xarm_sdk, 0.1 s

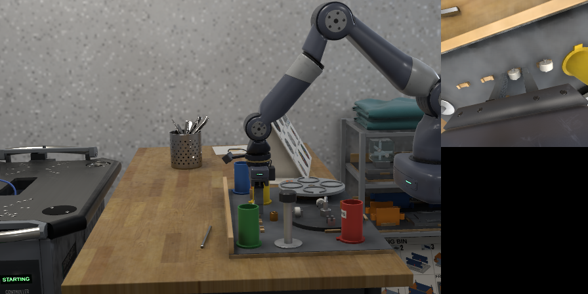R 561 -1 37, 0 0 -100, -4 -100 0, 34. Base. Camera 752 1704 534, -5 -98 -19, -100 6 -3
arm.set_servo_cartesian([560.9, -1.3, 36.9, 179.9, 0.1, -2.2])
arm.set_gripper_position(264)
base.move(0.0, 0.0, 0.0)

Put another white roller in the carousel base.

arm.set_servo_cartesian([561.2, -1.9, 36.2, 180.0, 0.1, -2.2])
arm.set_gripper_position(253)
